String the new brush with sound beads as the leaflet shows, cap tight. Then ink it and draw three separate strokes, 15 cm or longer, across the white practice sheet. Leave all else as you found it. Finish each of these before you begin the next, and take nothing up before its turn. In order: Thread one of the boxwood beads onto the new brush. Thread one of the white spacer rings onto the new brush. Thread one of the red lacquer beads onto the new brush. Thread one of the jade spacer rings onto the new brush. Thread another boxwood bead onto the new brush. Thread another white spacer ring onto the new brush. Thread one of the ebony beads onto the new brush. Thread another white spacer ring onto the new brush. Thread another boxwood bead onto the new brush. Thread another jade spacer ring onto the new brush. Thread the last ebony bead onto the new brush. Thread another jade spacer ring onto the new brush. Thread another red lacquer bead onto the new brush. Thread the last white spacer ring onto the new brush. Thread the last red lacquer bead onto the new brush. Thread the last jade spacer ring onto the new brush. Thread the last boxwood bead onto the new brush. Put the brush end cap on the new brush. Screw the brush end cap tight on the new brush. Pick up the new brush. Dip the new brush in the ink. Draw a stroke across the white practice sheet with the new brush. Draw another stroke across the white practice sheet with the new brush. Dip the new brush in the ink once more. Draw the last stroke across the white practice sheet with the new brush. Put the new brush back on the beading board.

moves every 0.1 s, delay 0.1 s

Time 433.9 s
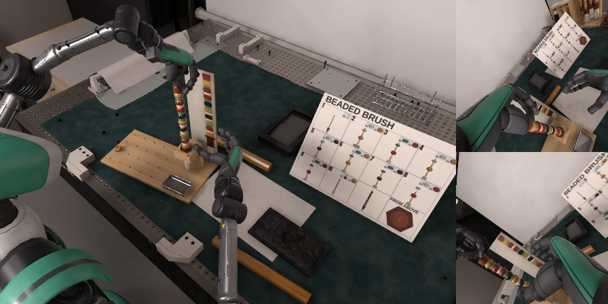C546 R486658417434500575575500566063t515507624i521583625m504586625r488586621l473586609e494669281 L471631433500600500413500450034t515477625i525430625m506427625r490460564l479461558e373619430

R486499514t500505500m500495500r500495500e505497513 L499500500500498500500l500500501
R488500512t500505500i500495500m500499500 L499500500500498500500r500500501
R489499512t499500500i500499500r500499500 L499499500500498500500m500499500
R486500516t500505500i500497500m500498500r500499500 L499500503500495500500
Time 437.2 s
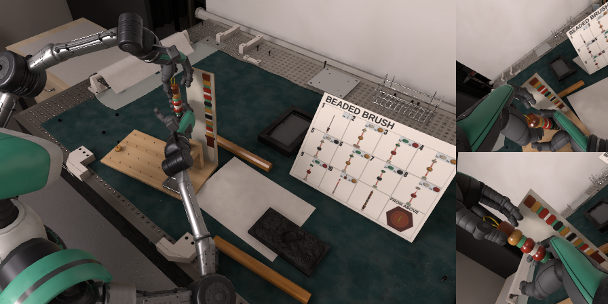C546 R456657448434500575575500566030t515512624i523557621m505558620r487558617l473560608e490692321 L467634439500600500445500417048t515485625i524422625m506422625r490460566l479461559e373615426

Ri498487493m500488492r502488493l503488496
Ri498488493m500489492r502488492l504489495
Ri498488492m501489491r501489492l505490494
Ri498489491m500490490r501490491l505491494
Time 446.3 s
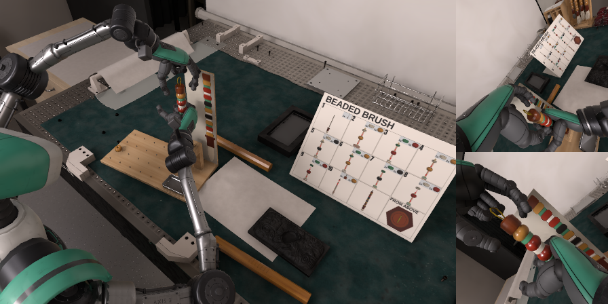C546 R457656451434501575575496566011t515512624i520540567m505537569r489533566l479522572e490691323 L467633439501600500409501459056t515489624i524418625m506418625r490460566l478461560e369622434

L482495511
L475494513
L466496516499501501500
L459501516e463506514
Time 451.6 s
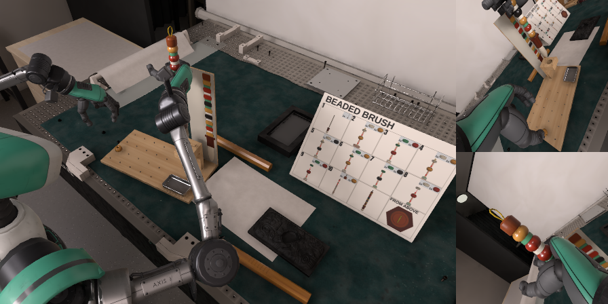C546 R456622452434502575575495566011t515512624i520540567m505536569r489533565l479522573e492671333 L404669447500600500407500464056t515489624i524418625m506418625r490460566l478461560e302652439

R507498496500501500500
R515498492500502500500
R522498488500502500500
R527499486500503500500r499501498
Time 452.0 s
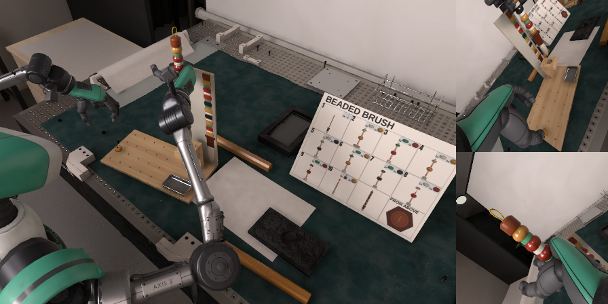C546 R461622449435501576576496565011t515512624i520540567m505536569r489533565l479522573e494671329 L404669447500600500407500464056t515489624i524418625m506418625r490460566l478461560e302652439

R535498484500503500500
R541498482500504499500
R545497478500504499500m500502496r499501499l505501497e509492469
R547497476500505499500m500502496 Le499498499
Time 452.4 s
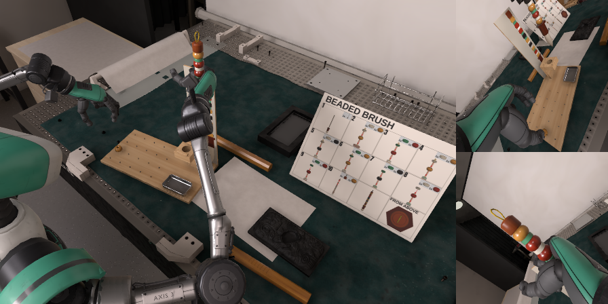C546 R480621440440501580580495560011t515512624i520540567m505536569r488534564l479522572e497670318 L404669447500600500407500464056t515489624i524418625m506418625r490460566l478461560e302652439

R548498481500505499500r499502499
R546500489501505499500 L499499499500500500500
R538508503504506497500m500502496r499502499
R529510515507507496500m500502496r499501499
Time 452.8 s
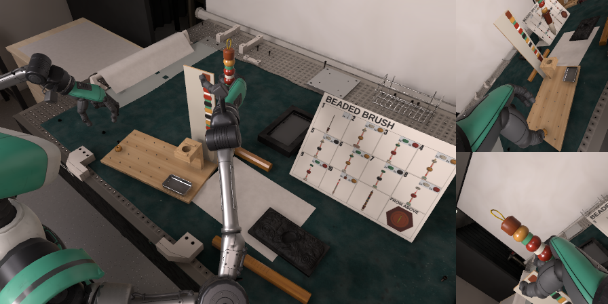C546 R497622437446499584584492554012t515512624i520541566m505537568r488536564l480522571e498669311 L403669447500600500407500464056t515489624i524418625m506418625r490460566l478461559e302652438

R522513522508508495500m500502496
R521513522508509495500m500503496r499501499 L500499500
R520513522509509495500
R519513522509508496500m500502497
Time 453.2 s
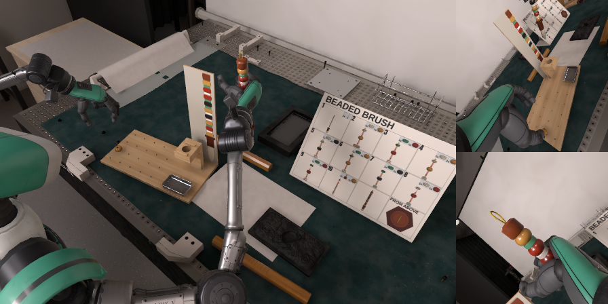C546 R507627446456493589588480542014t515511624i520541565m505540566r487537565l481522571e495676319 L404669447500600500407500464056t515489624i524418625m506418625r490460566l479461559e302651439

R519514523509508496500
R519515522510509496500i501501497m500500498
R518516523510509497500e474534539
R519517524510508497500e471528541
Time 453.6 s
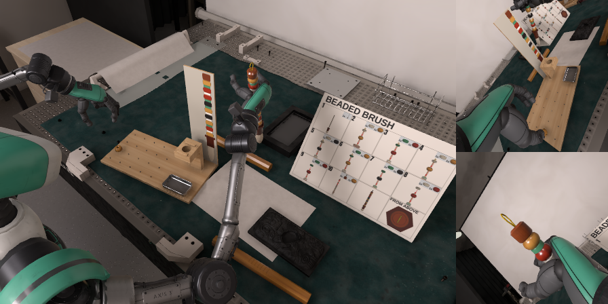C546 R516634456466481592591469527016t516510624i521542563m505540565r486537565l481523571e488687332 L404669447500600500407500464056t515489624i524418625m506418625r490460566l479461559e302652439

R520518524510508497500i500500499l503500499
R520518523510508498500i499500500
R517523520508507498500e483495526
R514526517507505498500r500500499e491488519
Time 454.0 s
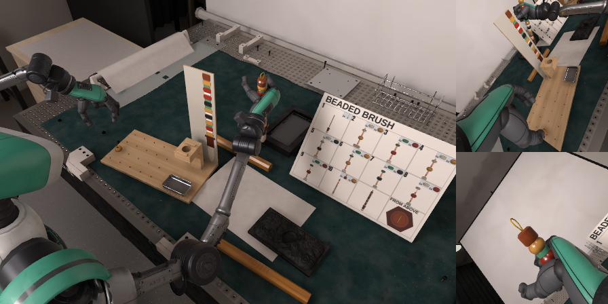C546 R524641464473472592592463516018t515508624i520542564m505540565r487537564l481522570e480690345 L404669447500600500407500464056t515489624i524418625m506418625r490460566l479461559e302652439

R512526511505503499500e495488513
R508525507503502500500e497492509
R504518504
R502512502500501499500i501500498
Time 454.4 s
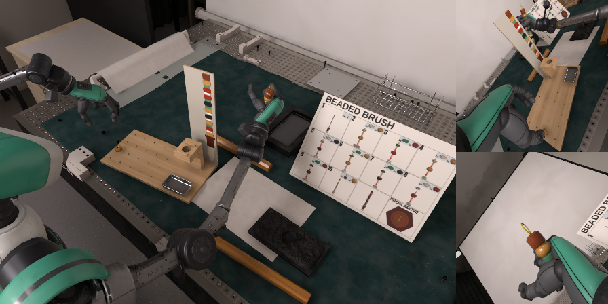C546 R528652468476467591592462510016t515510624i520542564m505540565r487538564l481522570e478686349 L404669447500600500407500464056t515489624i524418625m506418625r490460566l479461559e302652439

R501505500r499500499
R500502500i500500499
hold
R500499500500500500500
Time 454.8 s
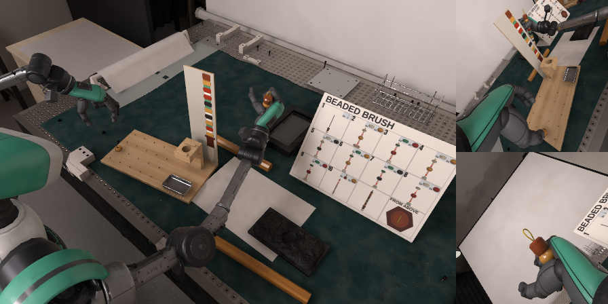C546 R528653468476467591591461510017t516510624i521542564m505540565r486538564l481522570e478686350 L404669447500600500407500464056t515489624i524418625m506418625r490460566l479461559e302652439

Rm501500498
hold
hold
hold
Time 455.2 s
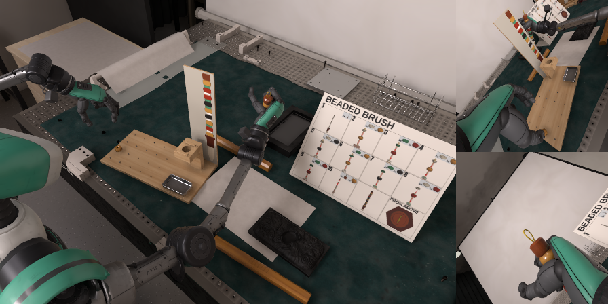C546 R528653468476467591591461510017t516509624i520542564m506540565r486538564l481522570e478686350 L404669447500600500407500464056t515489624i524418625m506418625r490460566l479461559e302652439

Rm500500498
hold
R500500500m499500499
Rm500500499
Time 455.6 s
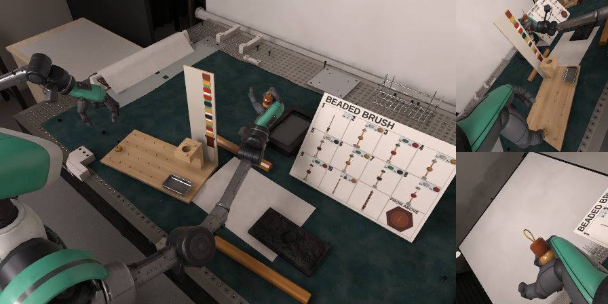C546 R528653468476467591592461510018t516509624i520542564m505540565r486538564l481522570e478686350 L404669447500600500407500464056t515489624i524418625m506418625r490460566l479461559e302652439

hold
hold
hold
hold
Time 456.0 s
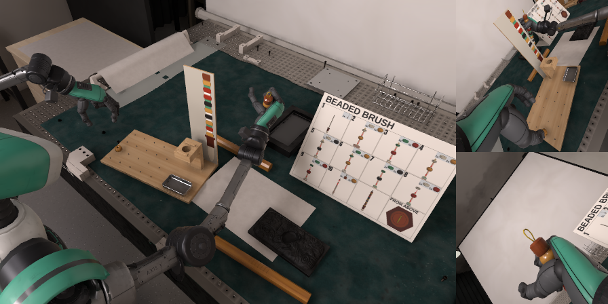C546 R528653468476467591592461510018t516509624i520542564m505541565r486538564l481522570e478686350 L404669447500600500407500464056t515489624i524418625m506418625r490460566l479461559e302652439

hold
hold
hold
hold
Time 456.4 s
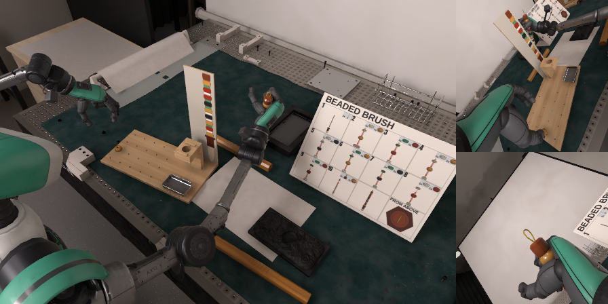C546 R528653468476467591592461510018t516509624i520542564m505541565r486538564l481522570e478686350 L404669447500600500407500464056t515489624i524418625m506418625r490460566l479461559e302652439

hold
hold
hold
hold
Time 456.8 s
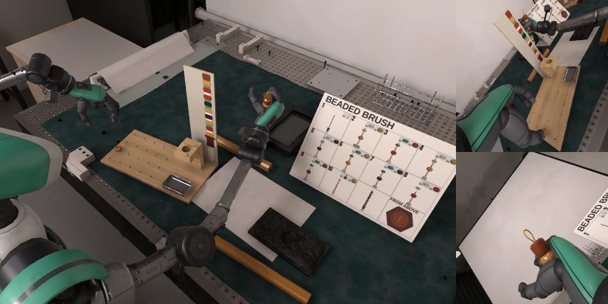C546 R528653468476467591592461510018t516509624i520542564m505541565r486538564l481522570e478686350 L404669447500600500407500464056t515489624i524418625m506418625r490460566l479461559e302652439

hold
hold
hold
hold
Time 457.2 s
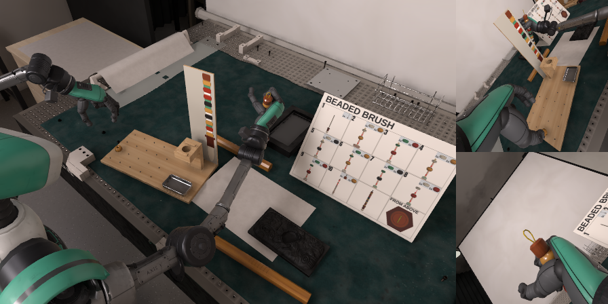C546 R528653468476467591592461510018t516509624i520542564m505541565r486538564l481522570e478686350 L404669447500600500407500464056t515489624i524418625m506418625r490460566l479461559e302652439

hold
hold
hold
hold
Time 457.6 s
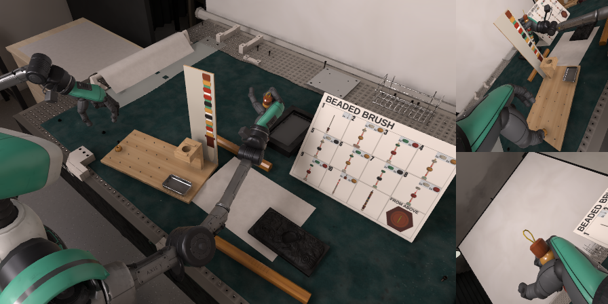C546 R528653468476468592592461510018t516509624i520542564m505541565r486538564l481522570e478686350 L404669447500600500407500464056t515489624i524418625m506418625r490460566l479461559e302652439

hold
hold
hold
Rm500499498
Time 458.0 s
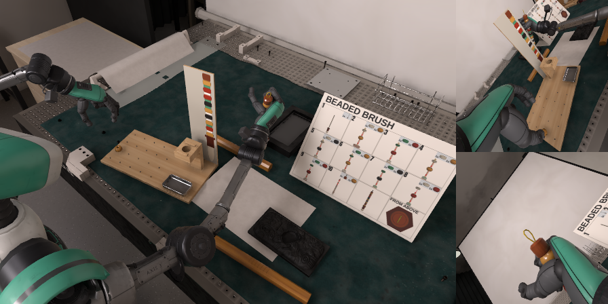C546 R528653468476467591592461510018t516509624i520542564m505541565r486538564l481522570e478686350 L404669447500600500407500464056t515489624i524418625m506418625r490460566l479461559e302652439

hold
hold
hold
Rm500501499
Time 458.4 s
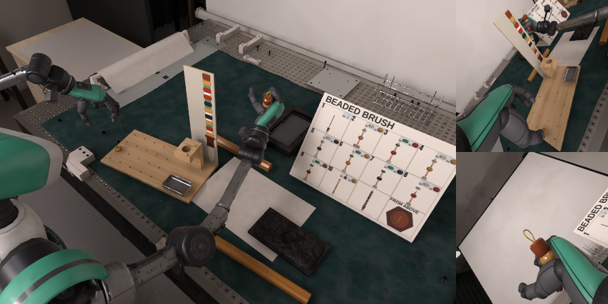C546 R528653468476467591592461510018t516508624i520542564m505540564r486538564l481522570e478686350 L404669447500600500407500464056t515489624i524418625m506418625r490460566l479461559e302652439

hold
Rm501501499
Rm501500499
hold
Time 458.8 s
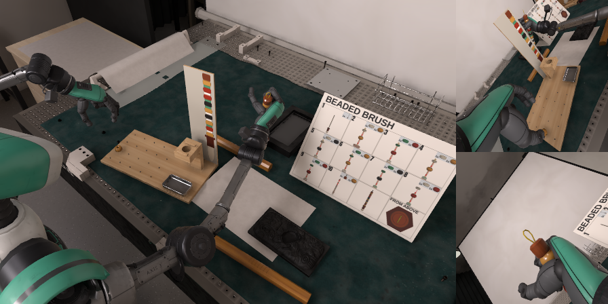C546 R528653468476467591591461510018t516509624i520542564m506541565r486538564l481522570e478686350 L404669447500600500407500464056t515489624i524418625m506418625r490460566l479461559e302652439

hold
Rm500499498
hold
hold
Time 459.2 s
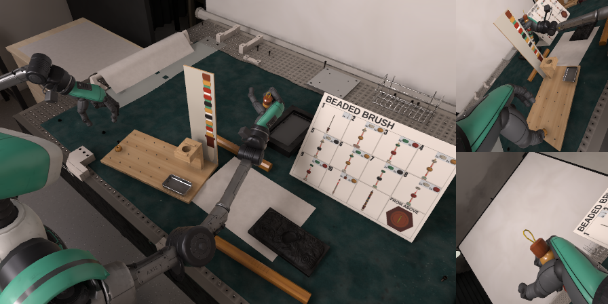C546 R528653468476467591592461510018t516508624i520542564m505540565r486538564l481522570e478686350 L404669447500600500407500464056t515489624i524418625m506418625r490460566l479461559e302652439

hold
hold
Rm500501499
hold
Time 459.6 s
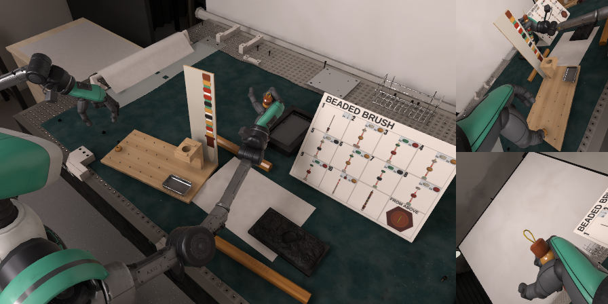C546 R528653468476467591592461510018t516508624i520542564m505540565r486538564l481522570e478686350 L404669447500600500407500464056t515489624i524418625m506418625r490460566l479461559e302652439

hold
hold
hold
Rm500499498
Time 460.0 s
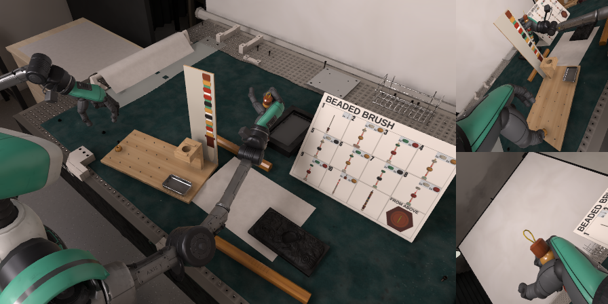C546 R528653468476467591592461510018t515509624i520542564m505541565r486538564l481522570e478686350 L404669447500600500407500464056t515489624i524418625m506418625r490460566l479461559e302652439

hold
hold
hold
hold
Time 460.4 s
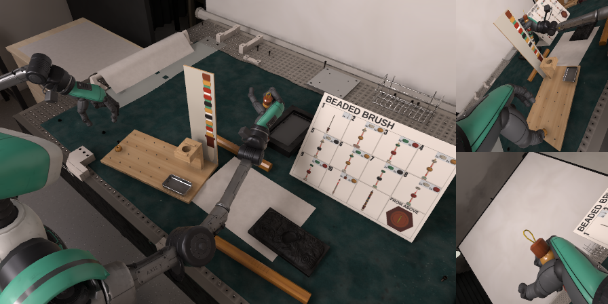C546 R528653468476467591592461510018t516508624i520542564m505540564r486538564l481522570e478686350 L404669447500600500407500464056t515489624i524418625m506418625r490460566l479461559e302652439

Rm501500499
hold
hold
Rm500500499
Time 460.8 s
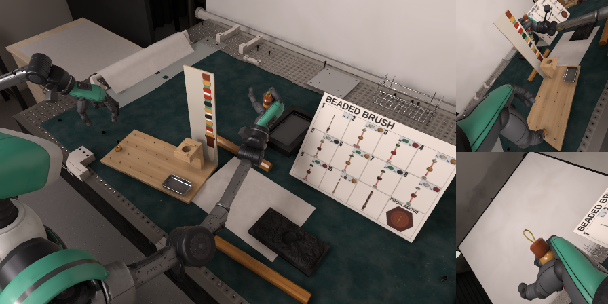C546 R528653468476467591592461510018t516508624i520542564m506540565r486538564l481522570e478686350 L404669447500600500407500464056t515489624i524418625m506418625r490460566l479461559e302652439

hold
hold
Rm500500498
hold
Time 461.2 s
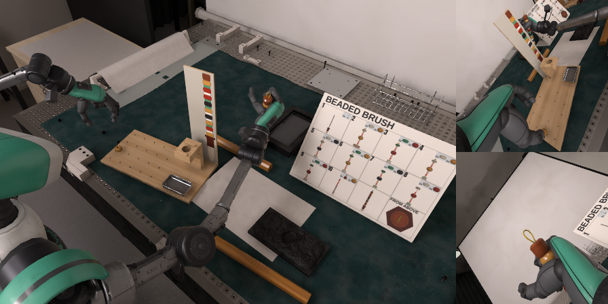C546 R528653468476467591592461510018t516508624i520542564m505540565r486538564l481522570e478686350 L404669447500600500407500464056t515489624i524418625m506418625r490460566l479461559e302652439

hold
hold
hold
Rm500500499
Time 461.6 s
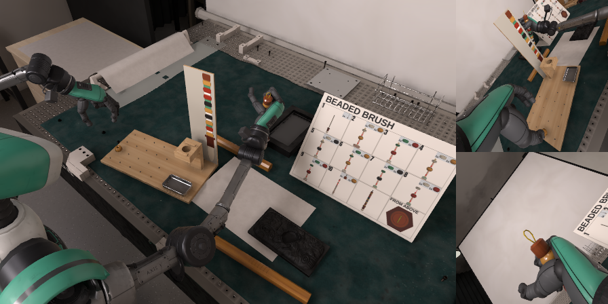C546 R528653468476467591592461510018t516508624i520542564m505540565r486538564l481522570e478686350 L404669447500600500407500464056t515489624i524418625m506418625r490460566l479461559e302652439

hold
hold
hold
hold
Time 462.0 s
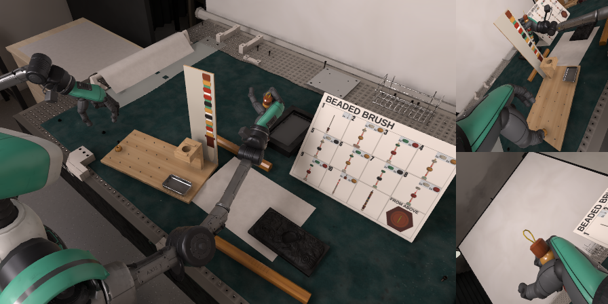C546 R528653468476467591592461510018t516508624i520542564m505540565r486538564l481522570e478686350 L404669447500600500407500464056t515489624i524418625m506418625r490460566l479461559e302652439

hold
hold
hold
hold
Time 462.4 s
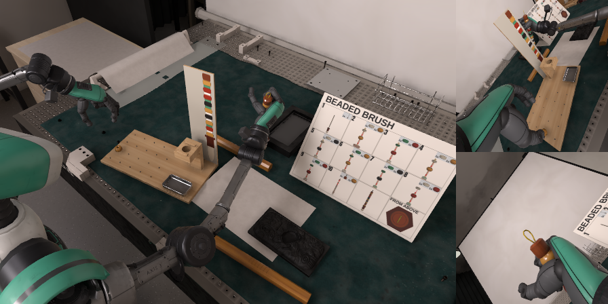C546 R528653468476467591592461510018t516508624i520542564m505540565r486538564l481522570e478686350 L404669447500600500407500464056t515489624i524418625m506418625r490460566l479461559e302652439

hold
hold
hold
hold
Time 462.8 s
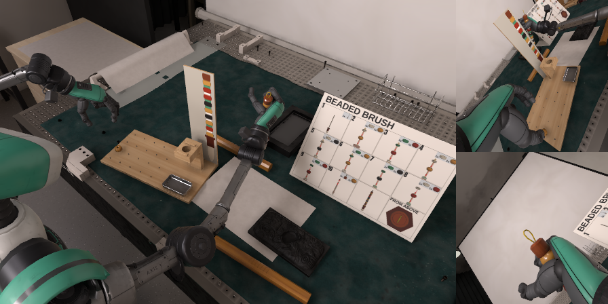C546 R528653468476467591592461510018t516508624i520542564m505540565r486538564l481522570e478686350 L404669447500600500407500464056t515489624i524418625m506418625r490460566l479461559e302652439

hold
hold
Rm501500498
hold
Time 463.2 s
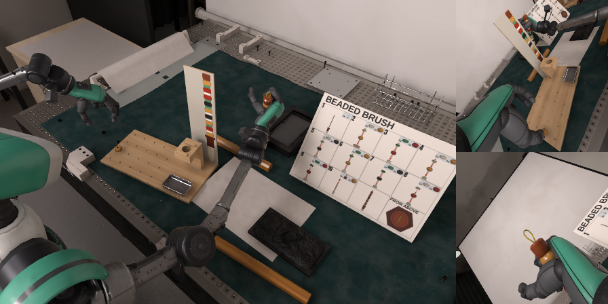C546 R528653468476467591591461510018t516508624i520542564m505540565r486538564l481522570e478686350 L404669447500600500407500464056t515489624i524418625m506418625r490460566l479461559e302652439

hold
hold
hold
Rm500500499
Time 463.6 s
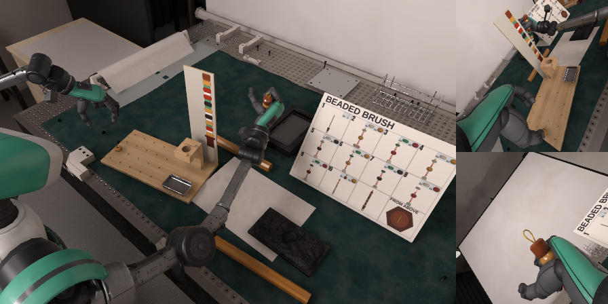C546 R528653468476467591592461510018t516508624i520542564m506540565r486538564l481522570e478686350 L404669447500600500407500464056t515489624i524418625m506418625r490460566l479461559e302652439

Rm499500499
hold
hold
Rm501500498
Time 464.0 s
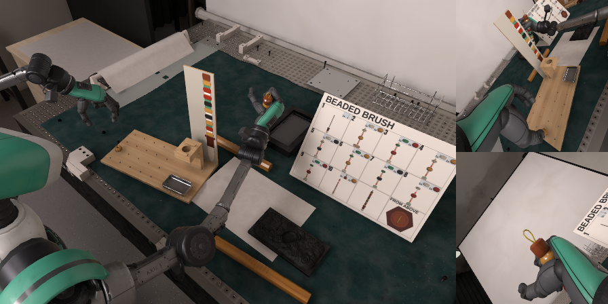C546 R528653468476467591592461510018t516508624i520542564m505540565r486538564l481522570e478686350 L404669447500600500407500464056t515489624i524418625m506418625r490460566l479461559e302652439

hold
hold
hold
hold
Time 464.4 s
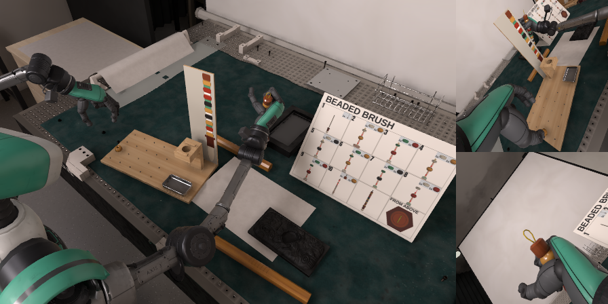C546 R528653468476467591592461510018t516508624i520542564m506541564r486538564l481522570e478686350 L404669447500600500407500464056t515489624i524418625m506418625r490460566l479461559e302652439

hold
Rm500499499
hold
hold
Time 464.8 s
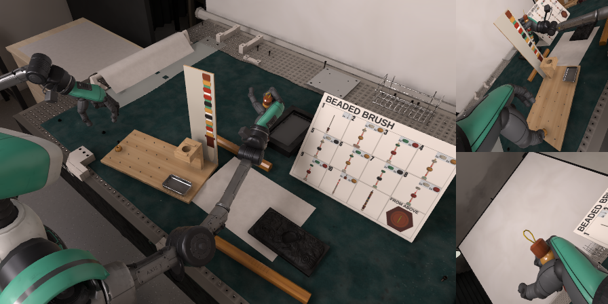C546 R528653468476467591591461510018t516508624i520542564m505540565r486538564l481522570e478686350 L404669447500600500407500464056t515489624i524418625m506418625r490460566l479461559e302652439

Rm500500499
hold
hold
hold
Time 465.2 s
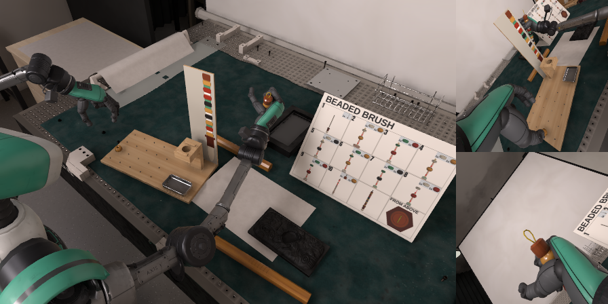C546 R528653468476468592591461510018t515508624i520542564m505540565r486538564l481522570e478686350 L404669447500600500407500464056t515489624i524418625m506418625r490460566l479461559e302652439

hold
Rm500500498
hold
hold
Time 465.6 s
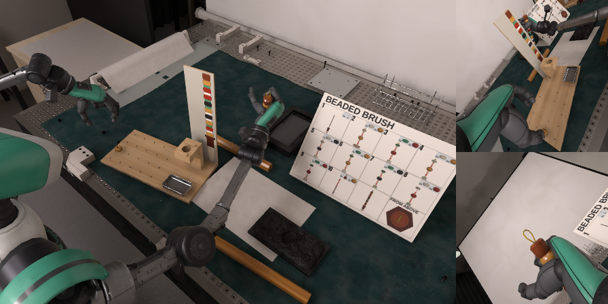C546 R528653468476467591592461510018t516508624i520542564m505540565r486538564l481522570e478686350 L404669447500600500407500464056t515489624i524418625m506418625r490460566l479461559e302652439

hold
hold
hold
hold
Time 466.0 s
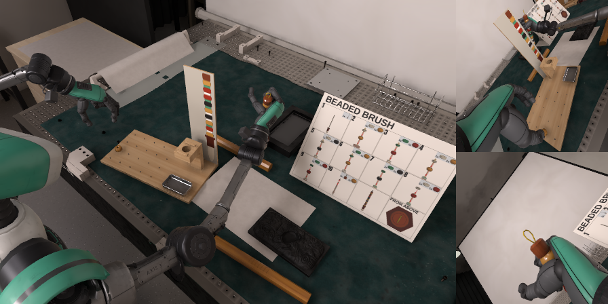C546 R528653468476467591591461510018t515508624i520542564m505540565r486538564l481522570e478686350 L404669447500600500407500464056t515489624i524418625m506418625r490460566l479461559e302652439

Rm501500499
hold
hold
Rm500500498
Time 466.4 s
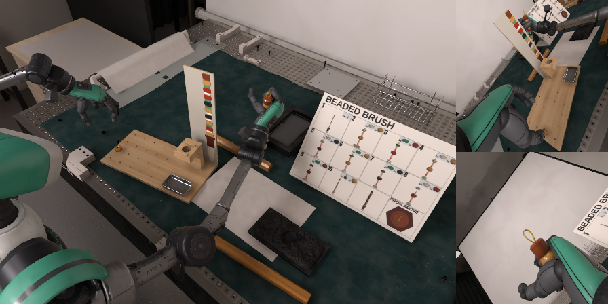C546 R528653468476467591592461510018t515508624i520542564m506540565r486538564l481522570e478686350 L404669447500600500407500464056t515489624i524418625m506418625r490460566l479461559e302652439

hold
hold
hold
hold
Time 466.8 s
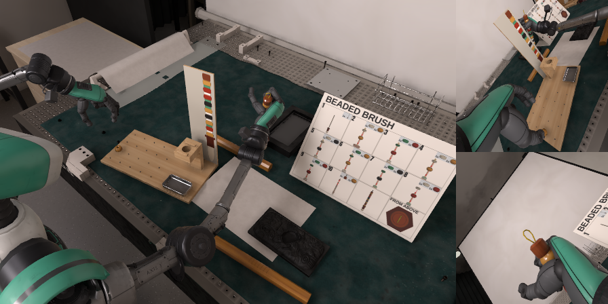C546 R528653468476467591592461510018t515508624i520542564m505540565r486538564l481522570e478686350 L404669447500600500407500464056t515489624i524418625m506418625r490460566l479461559e302652439

Rm500500499
hold
hold
hold
